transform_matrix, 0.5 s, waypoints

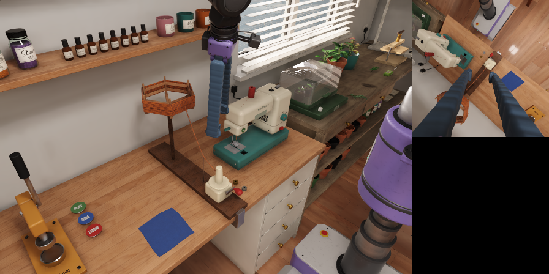R 475 538 1141, 24 -20 -95, -48 83 -29, 75. Camera -84 1088 1616, 61 -55 -57, -67 -74 0
matrix: -0.845 -0.476 0.243 0.475 -0.524 0.828 -0.198 0.538 -0.107 -0.295 -0.950 1.141; gripper: 0.075

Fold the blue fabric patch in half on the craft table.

matrix: -0.612 -0.719 0.330 0.435 -0.785 0.601 -0.147 0.626 -0.093 -0.349 -0.933 1.082; gripper: 0.083
